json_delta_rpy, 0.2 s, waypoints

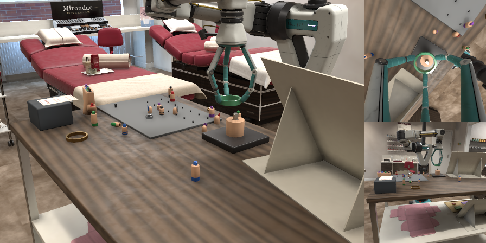R 441 26 992, 0 0 -100, -100 7 0, 62, tips 0 -37 199, 32 19 199, -32 19 199. Base. Camera 1196 757 1285, -59 -74 -33, -78 63 -2

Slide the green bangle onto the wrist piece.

{"arm": {"position": {"x": -12.3, "y": 9.9, "z": -19.9}, "rotation": {"roll": 0.1, "pitch": 0.3, "yaw": 0.1}, "grip": 0.27, "thumb": {"thumb_x": 0.0, "thumb_y": 11.3, "thumb_z": -1.7}, "index": {"index_x": -14.8, "index_y": -8.4, "index_z": -2.9}, "middle": {"middle_x": 14.7, "middle_y": -8.4, "middle_z": -2.9}}, "base": {"forward": 0.0, "left": 0.1, "turn_left": 0.0}}
